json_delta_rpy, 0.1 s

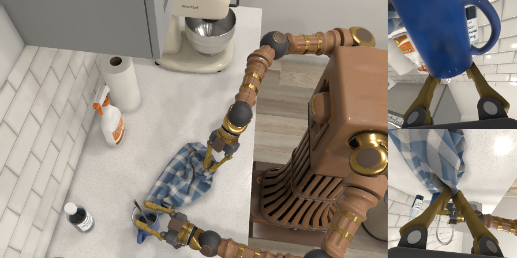R 497 254 104, 33 48 -81, -82 57 0, 3. L 671 440 107, 96 -27 -1, 27 96 1, 44. Camera 487 723 1118, 7 -51 -86, -99 -14 0

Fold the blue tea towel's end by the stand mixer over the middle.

{"right": {"position": {"x": -10.3, "y": 4.6, "z": -4.0}, "rotation": {"roll": 0.3, "pitch": 0.2, "yaw": 0.6}, "grip": 0.06}, "left": {"grip": 0.46}}
